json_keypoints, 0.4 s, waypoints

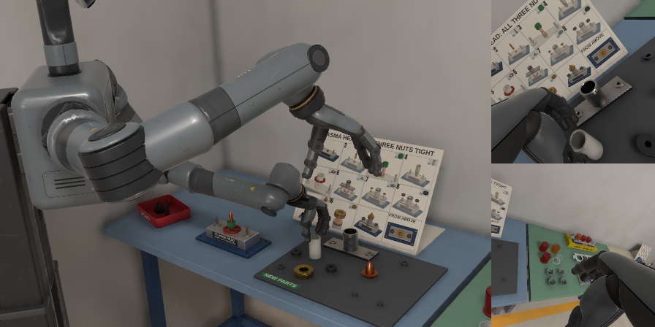R 543 -270 439, 0 0 -100, 100 0 0, 96, tips 17 -13 122, 29 106 123, 6 107 125, -18 107 121. L 610 173 73, 0 0 -100, -77 -64 0, 46, tips 16 -16 124, 26 -78 125, 6 -78 125, -13 -40 66. Camera 230 -1270 853, 13 93 -35, 98 -16 -7
{"right": {"points": [543.2, -269.9, 559.2, 485.2, -269.8, 439.2, 601.2, -269.8, 439.2], "thumb": [16.8, -12.7, 121.9], "index": [29.1, 106.0, 123.5], "middle": [5.6, 107.0, 124.6], "ring": [-18.0, 106.8, 121.1]}, "left": {"points": [610.2, 172.8, 192.9, 584.7, 152.0, 72.9, 635.4, 194.2, 72.9], "thumb": [16.5, -15.6, 123.6], "index": [26.4, -78.1, 124.6], "middle": [5.6, -78.2, 124.5], "ring": [-13.1, -39.9, 66.3]}}

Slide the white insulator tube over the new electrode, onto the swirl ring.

{"right": {"points": [543.2, -269.5, 559.3, 485.1, -269.5, 439.3, 601.1, -269.4, 439.3]}, "left": {"points": [610.1, 173.4, 151.1, 584.6, 152.4, 31.1, 635.5, 194.8, 31.1], "thumb": [16.5, -15.4, 123.6], "index": [26.8, -78.1, 124.6], "middle": [5.6, -77.9, 124.5], "ring": [-13.2, -40.3, 66.0]}}
